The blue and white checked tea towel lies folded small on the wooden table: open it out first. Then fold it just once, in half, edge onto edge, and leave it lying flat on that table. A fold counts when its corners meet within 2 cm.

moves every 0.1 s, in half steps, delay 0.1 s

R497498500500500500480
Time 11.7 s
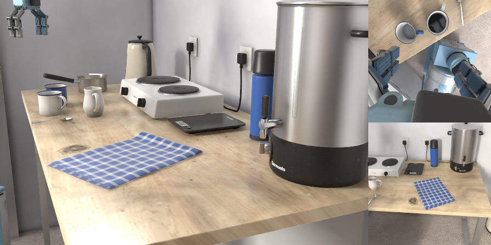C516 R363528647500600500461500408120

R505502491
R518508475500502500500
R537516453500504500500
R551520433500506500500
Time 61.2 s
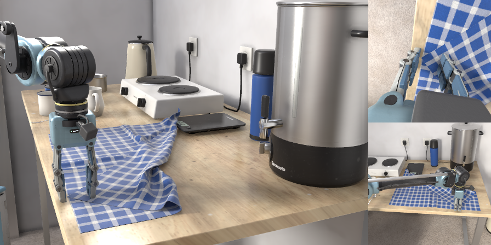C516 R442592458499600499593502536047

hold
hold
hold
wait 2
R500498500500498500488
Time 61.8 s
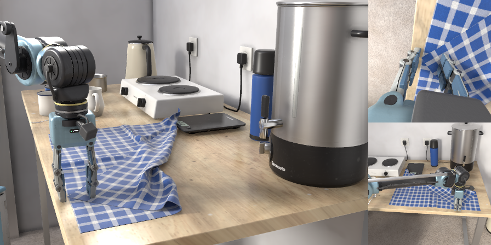C516 R442592458499600499593502536046

R503498500
R504498502500500500477
R505498503
R507500505498500501490
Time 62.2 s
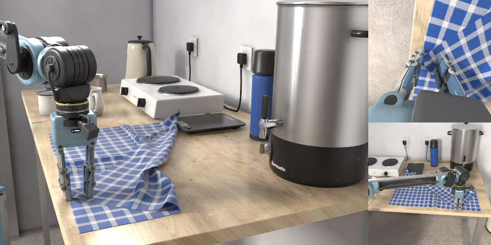C516 R443592458499600499593502536023

R507500505498500501490
R508498504500500500493
R508498504500500500494
R507498505500500500495
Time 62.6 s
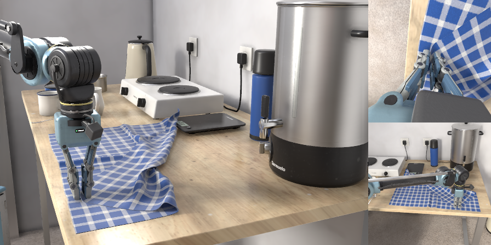C516 R445592459498600499593502536004

R503498503
hold
R499498498
hold
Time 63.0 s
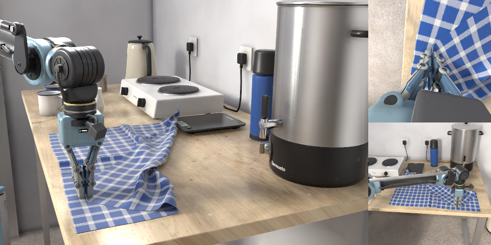C516 R445592459498600499593502536003

hold
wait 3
R504486499
R513470497502502499500
R519458495502504499500
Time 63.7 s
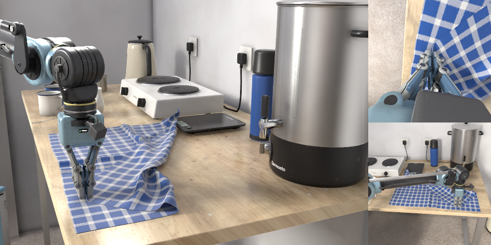C516 R446591459498600499593502536003

R522452495500504497500
R517458496500504497500
R513468497500504497500
R506482498
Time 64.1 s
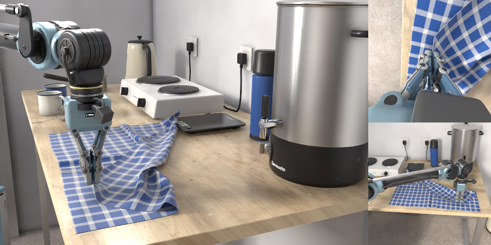C516 R451582458499600500594501533003

hold
hold
hold
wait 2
R512480498501508494500
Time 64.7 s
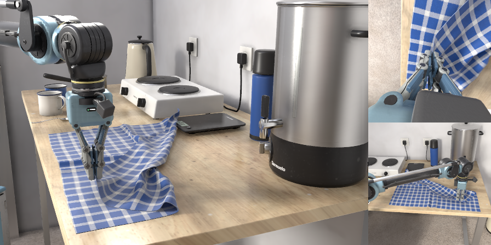C516 R451581458500600500595500533003

R529458495500516490500
R548438490499524483500
R564428487498530476500
R581428486499532467500
